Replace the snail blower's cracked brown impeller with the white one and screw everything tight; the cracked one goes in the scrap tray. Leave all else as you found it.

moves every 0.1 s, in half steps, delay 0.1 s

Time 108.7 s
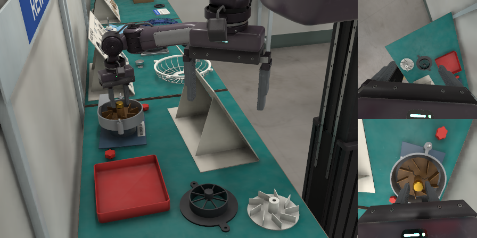C530 R444661549500600500403500476038e532594536 L517584402500600500406500534110e568499352

R500500500501602502500
R500498500501602502500
R502498499500602500500
R502498501502602499500
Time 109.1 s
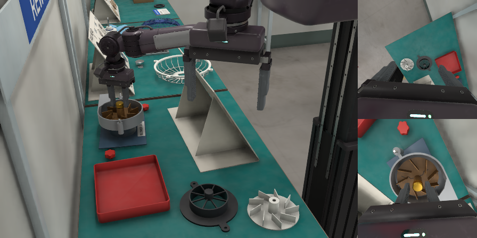C530 R443661549500600500414500552038e532594533 L517584402500600500406500534110e568499352

R502498501502602499500
R502498501500602500500
R502500499500600500500e484496488
R502500501502594499500
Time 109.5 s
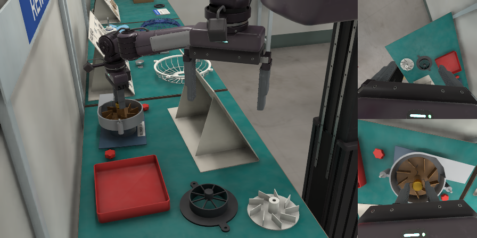C530 R444661549500600499467501594038e530593530 L517584402500600500406500534110e568499352

R502498501502558499500
R502498499500520500500
hold
R502498501500500500462
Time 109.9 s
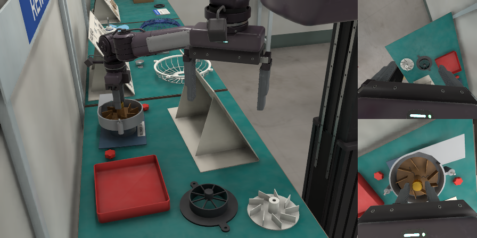C530 R444661548500600500512500599038e528592529 L517584402500600500406500534110e569499352

hold
hold
hold
hold
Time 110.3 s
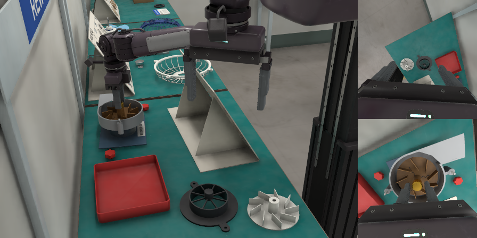C530 R444661549500600500512500599028e528592529 L517584402500600500406500534110e569499352

hold
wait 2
R502500501500454500500
R500498500500410500500
R500498500500396500500
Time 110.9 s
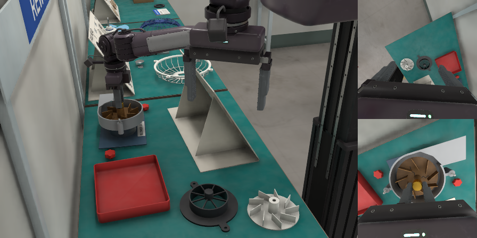C530 R444661549500600500498500600025e528593529 L517584402500600500406500534110e568499352

R500498500500396500500
R502498499500396500500
R502498499500396500500
R502498499498394501500
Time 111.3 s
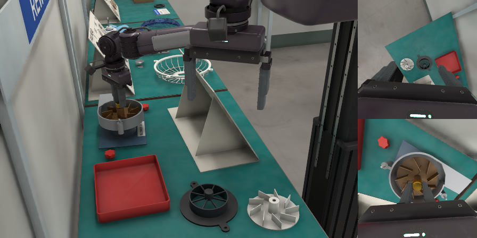C530 R443661549500600500427500569025e531594533 L517584402500600500406500534110e568499352

R501498498498396501500
R503498497500396500500
R503498497500396500500
R503498497500396500500e490494522
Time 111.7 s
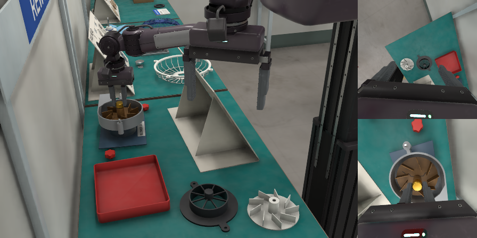C530 R443661549500600500400500496025e532594535 L517584402500600500406500534110e568499352

R504498499500396500500
R506498498500396500500
R506498498500396500500
R506498498499394498500
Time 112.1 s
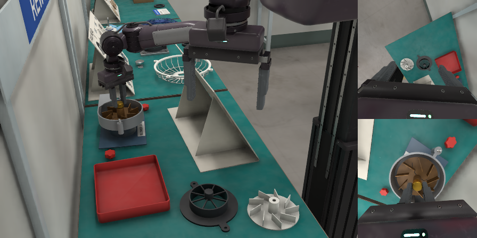C530 R443661549499600500441500419025e530593541 L517584402500600500406500534110e569499352

R506498498499396498500
R506496500500396500500
R506496500500396500500
R506496500500396500500e469478543
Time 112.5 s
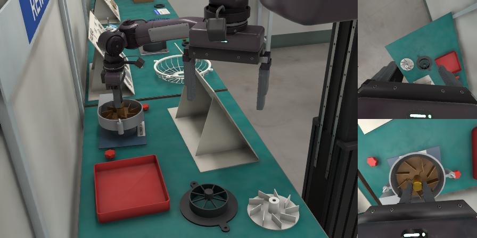C530 R443661548500600500517500402025e526590547 L517584402500600500406500534110e569499352

R506496500502396499500
R507496502502396499500
R507496502500396500500
R507496502502396499500
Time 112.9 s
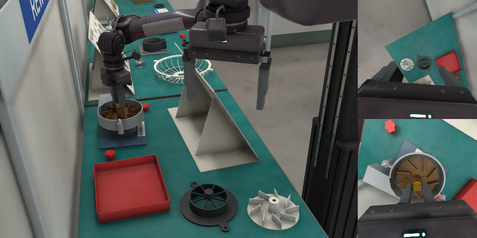C530 R443661548500600499583500444025e521585556 L517584402500600500406500534110e569499352

R507496502502396499500
R507496502500396500500
R507494502500396500500e484478522
R506494505500396500500
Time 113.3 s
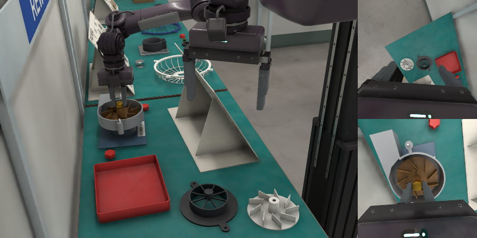C530 R443661548500600499600500510025e518581562 L517584402500600500406500534110e569499352

R505494503500396500500
R505494503501396502500
R503494503501394502500
R503494503500394500500
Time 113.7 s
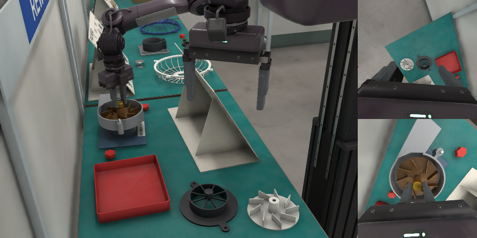C530 R444661548500600500563500578025e516576567 L517584402500600500406500534110e569499352

R503494503500396500500e483482507
R502494501500396500500
R502494499500404500500
R500490500500440500500
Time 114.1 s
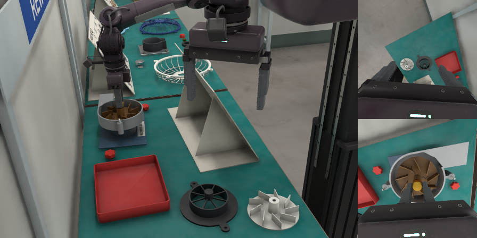C530 R444660549501600500487500599025e513572570 L517584402500600500406500534110e569499352

R500484500
hold
R501494498499500502500
hold
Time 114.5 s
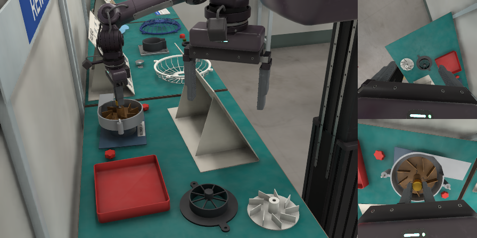C530 R444658549501600500462500592025e512570571 L517584402500600500406500534110e568499352

hold
hold
hold
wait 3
R502496499500540500500
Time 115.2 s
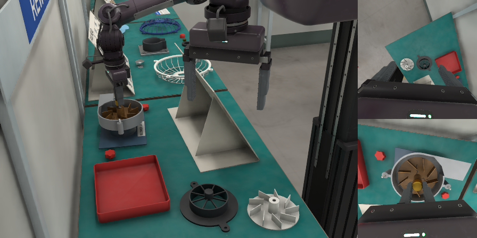C530 R443658548500600500461500592025e512570572 L517584402500600500406500534110e568499352

R503492497500576500500
R509484487502562499500
R517478472502532499500
R528484448500518500500e510520484
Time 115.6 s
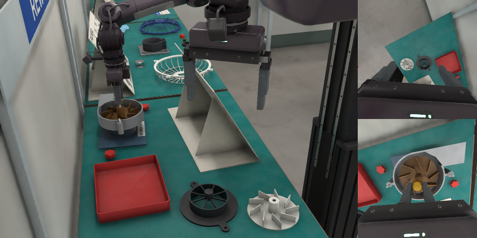C530 R445656545500600500502500600025e513572570 L517584402500600500406500534110e568499352

R538496426500516500500e513528475
R543512414500516500500e511530467
R541526413500518500500e510530464
R538544420500518500500e511532461
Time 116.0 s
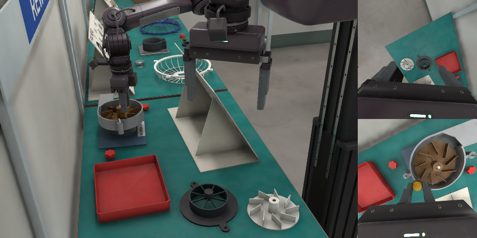C530 R453658528500600500515500599025e517578565 L517584402500600500406500534110e568499352

R533558429500516500500e513530461
R526574448498516501500
R521586466498518501500
R511584482501518502500
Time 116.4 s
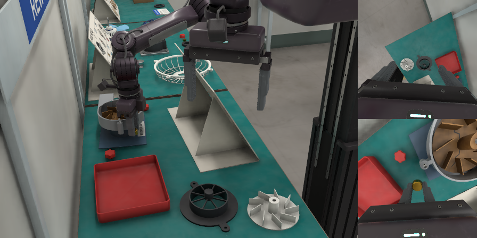C530 R459674516501600500528500596025e520584557 L517584402500600500406500534110e569499352

R505574490501516502500
R501554496
R499534498
R500516500
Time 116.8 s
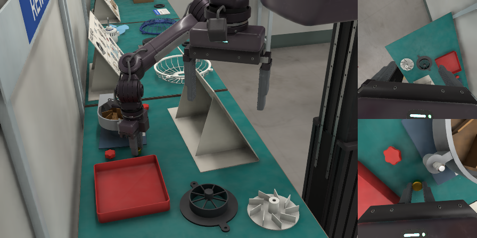C530 R459687514501600500535500594025e519585552 L517584402500600500406500534110e569499352

R502504501
hold
hold
R502504501500500500514
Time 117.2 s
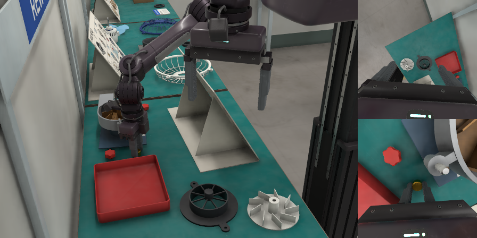C530 R459687514500600500535500594025e519585552 L517584402500600500406500534110e568499352

R502504501500500500513
hold
hold
hold
hold
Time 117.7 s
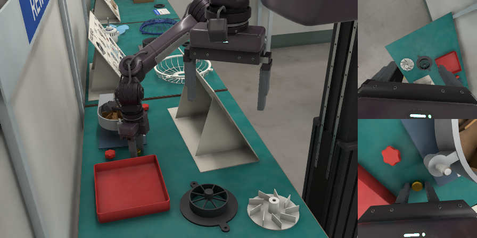C530 R459688514501600500535499594038e519585552 L517584402500600500406500534110e568499352

hold
hold
hold
hold
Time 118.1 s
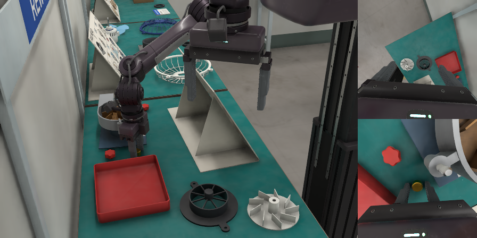C530 R459688514500600500535500594038e519585552 L517584402500600500406500534110e569499352

R501496502500508500505
R502480499500540500500
R504464499500576500500
R502460501500596500500e542522487
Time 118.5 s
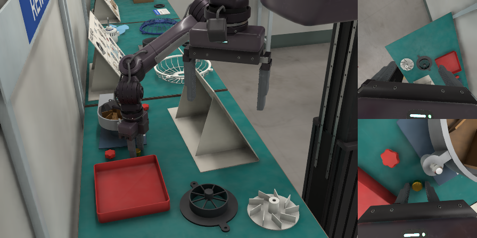C530 R459685514501600500554500584039e522587552 L517584402500600500406500534110e568499352

R502458506500598500497e544524479
R501440510500570500500e536518481
R493420519500538500500
R482412537500516500500
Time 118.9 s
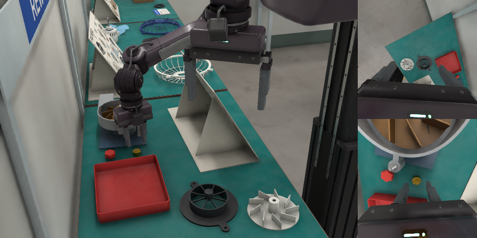C530 R459675515500600500591500542043e530591549 L517584402500600500406500534110e568499352

R472414554e487504464
R461426572e476502455
R456444584e467496460
R457466592e467490487
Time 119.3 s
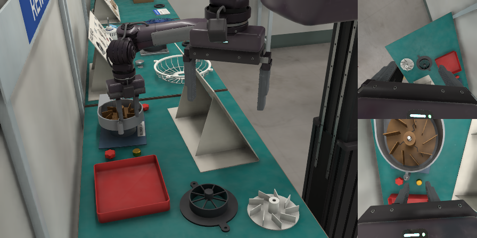C530 R452656529500600499594501534040e528592541 L517584402500600500406500534110e568499352

R461486591e471486515
R470504574e479486534
R478514553e483486541
R490510528e490490528
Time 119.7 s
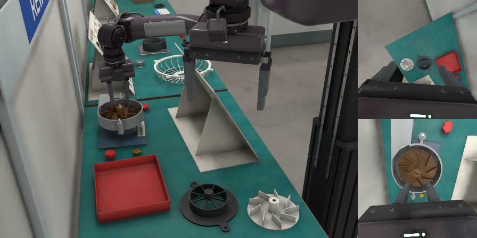C530 R444655546501600499594500535040e523589546 L517584402500600500406500534110e569499352

hold
R501498498
hold
R502502499
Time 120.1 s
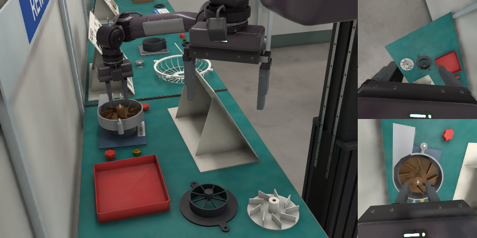C530 R443656548500600500594500535040e523589547 L517584402500600500406500534110e569499352

R504518501
R508534500
R506542500
R502538501
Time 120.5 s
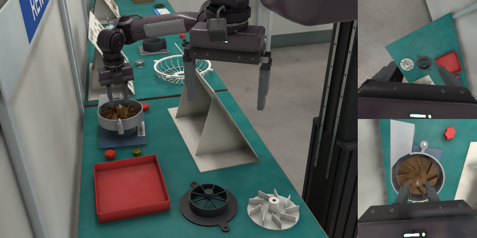C530 R443661548501600500594500535040e524588550 L517584402500600500406500534110e569499352

R503522503
hold
hold
R502496499500500500460
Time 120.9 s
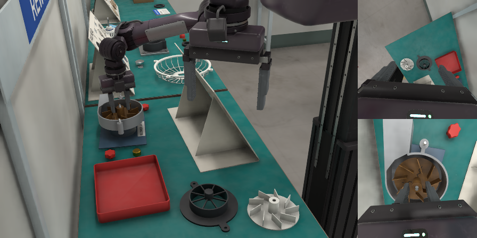C530 R444666548500600500594500535040e524588552 L517584402500600500406500534110e569499352

hold
hold
hold
hold
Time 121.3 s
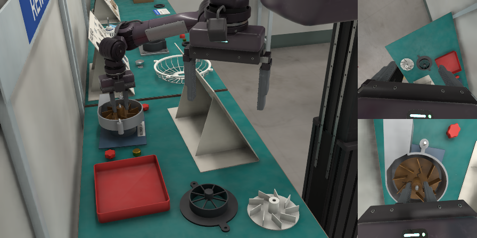C530 R443666548501600500594500535025e524588551 L517584402500600500406500534110e569499352

hold
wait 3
R504478499
R504456499
R504440499
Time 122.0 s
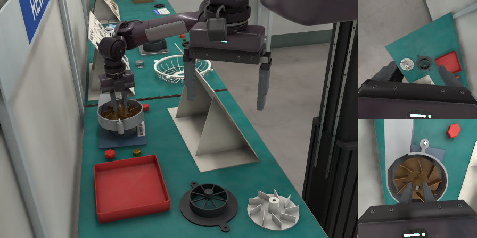C530 R443663548500600500594500535024e524589550 L517584402500600500406500534110e569499352

R505434494500498500500e494508452
R508446479500488500500e499510442
R514466456502478499500e504510443
R519480430502474499500e516514443
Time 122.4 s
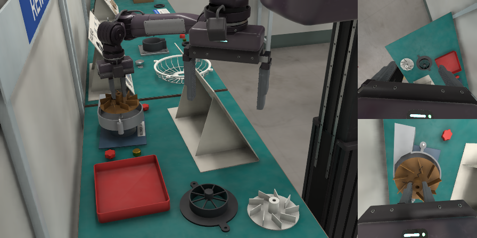C530 R445651545500600500591500541024e525591538 L517584402500600500406500534110e568499352

R522490408500474500500e524514447
R523496395500474500500e523508458
R523498391500474500500e515504466
R523502389498474501500
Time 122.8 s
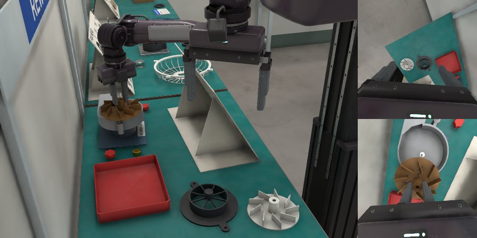C530 R449649524500600501581500558024e530593528 L517584402500600500406500534110e568499352

R523508389498474501500
R523512389499474498500
R523514389499474498500
R519520390498474501500
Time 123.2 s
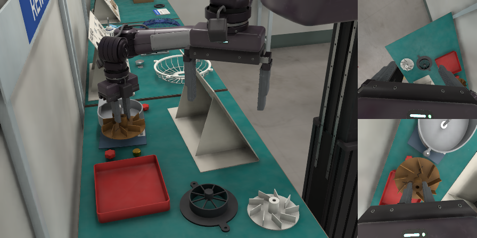C530 R453651503500600501570499571024e531593525 L517584402500600500406500534110e568499352

R516528393498474501500
R514540402498474501500
R513550417498474501500
R510558443498474501500
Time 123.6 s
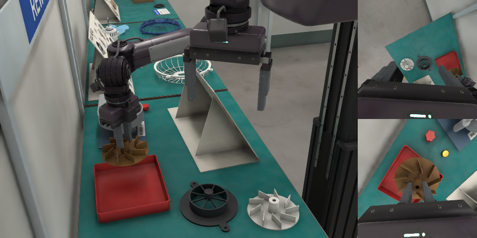C530 R457658478501600501554499584024e524591525 L517584402500600500406500534110e569499352

R505554469498476501500
R503532489498486501500
hold
hold
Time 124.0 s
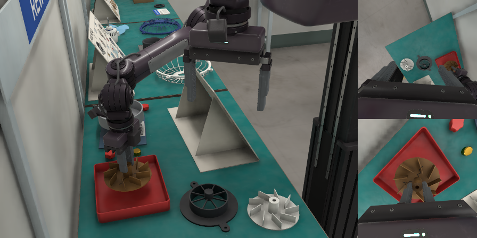C530 R458669469501600500540499592024e517587525 L517584402500600500406500534110e569499352

hold
hold
R501500502
R501502502
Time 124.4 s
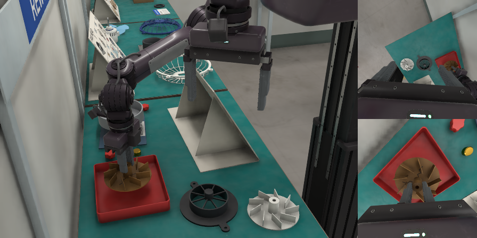C530 R458669470501600500540500592024e517587525 L517584402500600500406500534110e569499352

R502506501
R503522503
R504544505
R501550504
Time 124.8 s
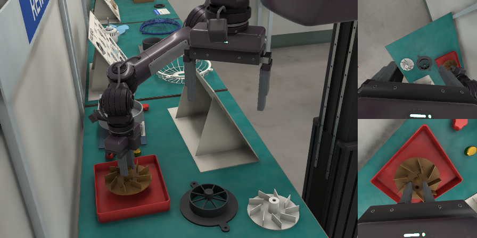C530 R458673470501600500540499592024e516587525 L517584402500600500406500534110e569499352

R501542502
R501526502
hold
R503504503
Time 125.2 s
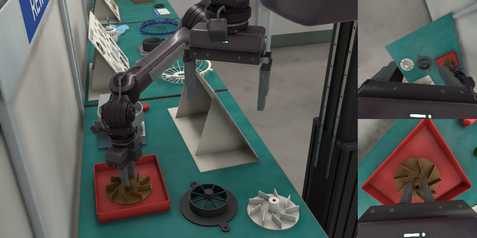C530 R458680470501600500540500592024e514585523 L517584402500600500406500534110e569499352

hold
hold
R505504503501500502516
hold
hold
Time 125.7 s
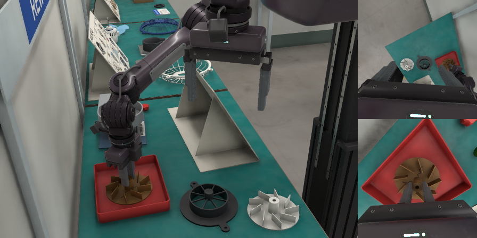C530 R458680470500600501540500592025e514585523 L517584402500600500406500534110e568499352

hold
R502498501
hold
R503490503
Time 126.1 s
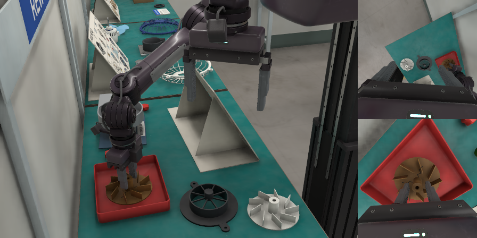C530 R458681470500600501540499592040e514586523 L517584402500600500406500534110e569499352

R503476503
R511464501498504499500
R528456496498512499500
R553456488500518500500
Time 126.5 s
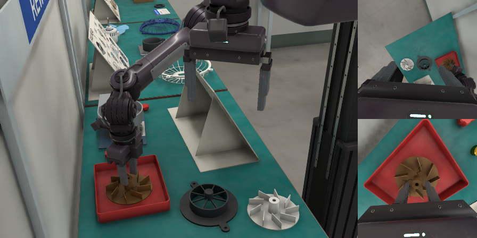C530 R460675469500600500542500591040e518588526 L517584402500600500406500534110e569499352

R578460481500520500500e570530504
R595470476500520500500e578530502
R599482476502520499500
R599490476502520499500
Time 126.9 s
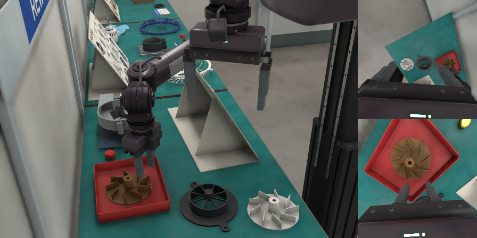C530 R477668465500600500555500584040e534594528 L517584402500600500406500534110e569499352

R599496476500520500500
R599500474500520500500
R600500472499520498500
R600498472499520498500
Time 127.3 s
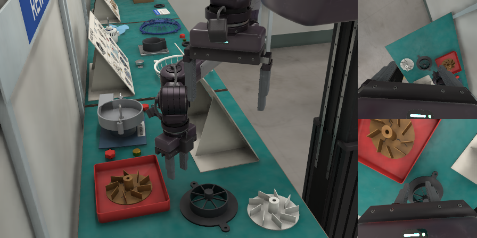C530 R495667460500600500566500575040e543596531 L517584402500600500406500534110e568499352

R601496474500518500500
R601498474500518500500
R600500472500520500500
R600502472500520500500
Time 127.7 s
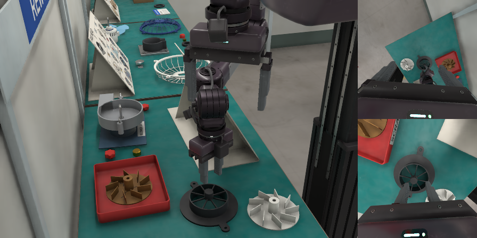C530 R520667452500600500577500563040e550597535 L517584402500600500406500534110e568499352

R603504473500520500500
R603508473498520499500
R599514474498520499500
R584522479500518500500
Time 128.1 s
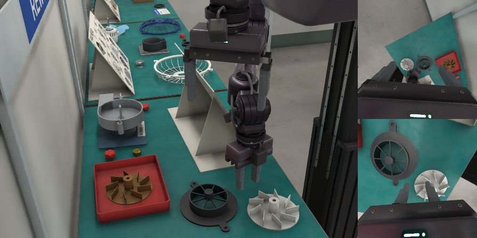C530 R542668446500600500586500550040e551597534 L517584402500600500406500534110e568499352

R562526485500518500500
R538522493500514500500
R516510499500508500500
hold
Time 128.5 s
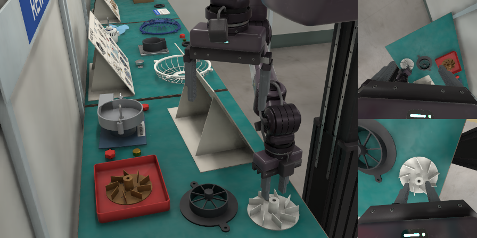C530 R554673443500600501592500540040e551597530 L517584401500600500406500534110e568499352

hold
hold
hold
hold
R501500504
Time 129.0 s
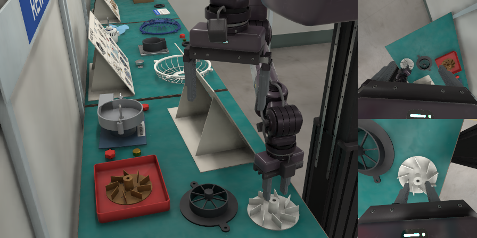C530 R554673443500600500592500539040e551597531 L517584402500600500406500534110e568499352

hold
hold
hold
R500504506
R501510510
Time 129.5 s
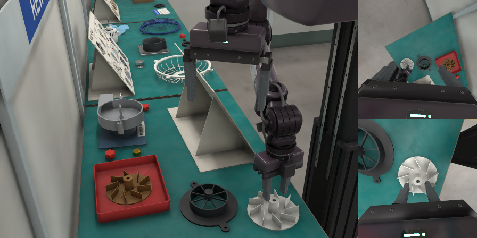C530 R554674443500600500592500539040e551597531 L517584402500600500406500534110e568499352

R500514508
R499516504
R501524504
R501532504
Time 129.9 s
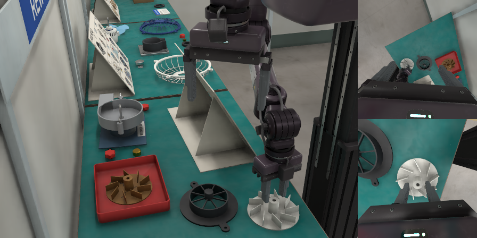C530 R554677444500600500592500539040e550597531 L517584402500600500406500534110e568499352

R501522504
hold
R502500501
R502500501498500501460
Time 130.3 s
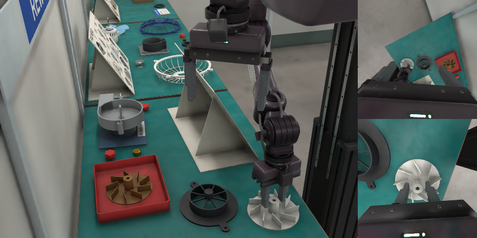C530 R554681445500600501592500539040e550597530 L517584402500600500406500534110e568499352

hold
hold
hold
hold
